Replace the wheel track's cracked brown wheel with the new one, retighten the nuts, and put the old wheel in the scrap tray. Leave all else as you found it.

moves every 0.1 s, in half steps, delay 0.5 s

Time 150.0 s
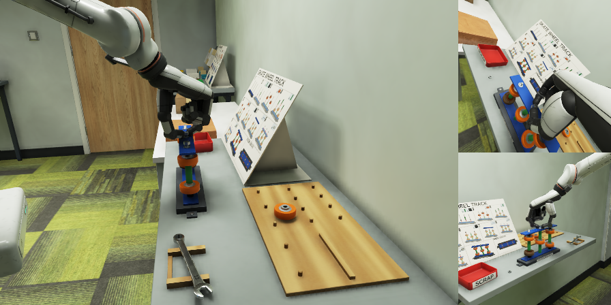C521 R473562443504600503571495570000t525550654i526581657m509563592r486560581l469559574e356462393

R498500501501446502500
R498500501501450502500
R500500500500470503500
hold
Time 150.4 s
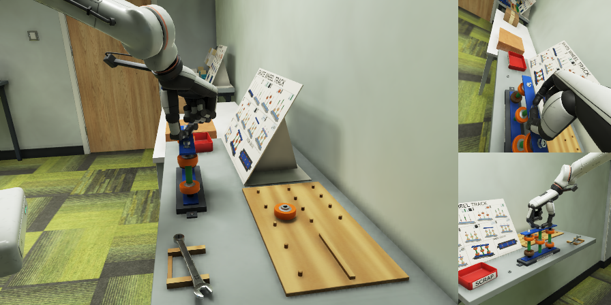C521 R473562444503600504537495593001t524550654i526580657m509563592r486560581l469559574e367463394

hold
R497496500
R497494500
R499492498
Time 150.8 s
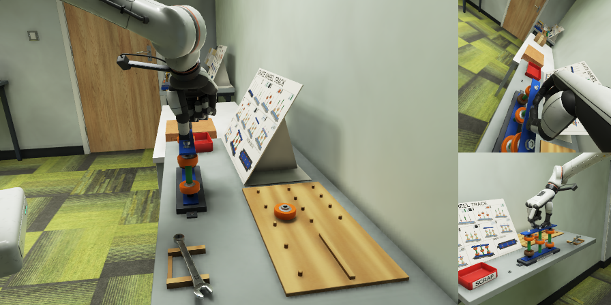C521 R473562444501600506499494600001t524549654i526580657m509563592r486560581l469559574e380466395

R499490498500498500500
R499488498
R500486500500500500500
R500482500
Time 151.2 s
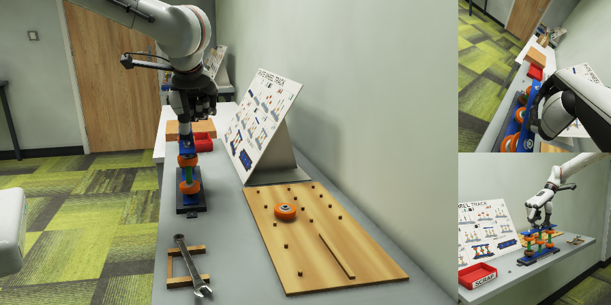C521 R473561444500600505498495600001t525549654i526580657m509563592r486560581l469559574e382467395

R497482500
R497484500
R499490498
hold
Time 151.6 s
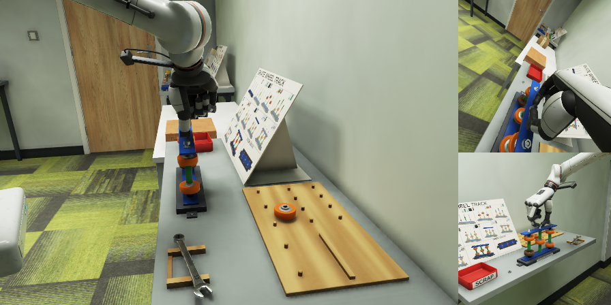C521 R473559444500600505497495600001t525549654i526580657m509563592r486560581l469559574e382467395

hold
hold
hold
hold
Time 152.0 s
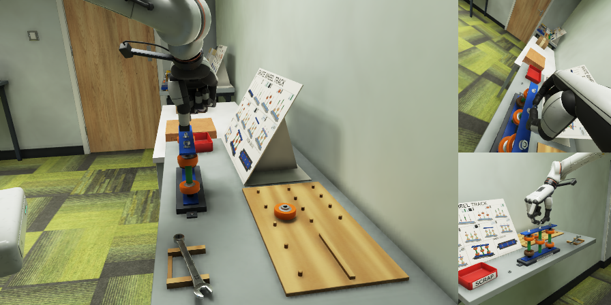C521 R473556444500600505498495600001t525549654i526580657m509563592r486560581l469559574e381467395

R498498501
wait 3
R499486488500506500500
R499476476500516500500
R497484457500528500500
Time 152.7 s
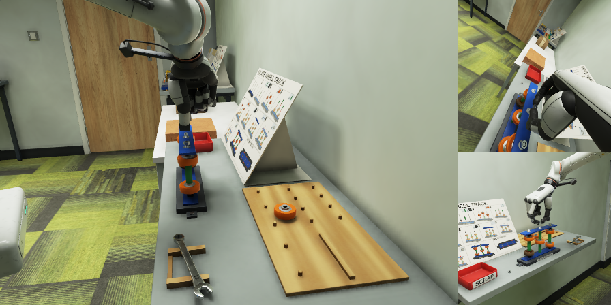C521 R473556444500600505498495600001t525549654i526580657m509563592r486560581l469559574e381467395

R496500440500538500500
R496508424500548500500
R497508411499556498500
R496508404499562498500t501504498
R496512401497564500500
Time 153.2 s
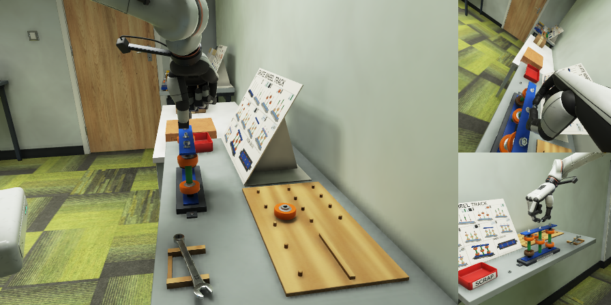C521 R473553442500600505503495600001t525549654i526580657m509563592r486560581l469559574e378466395

R498520403496564498500
R498532407496560498500
R498556420496552498500
R499582437496540498500
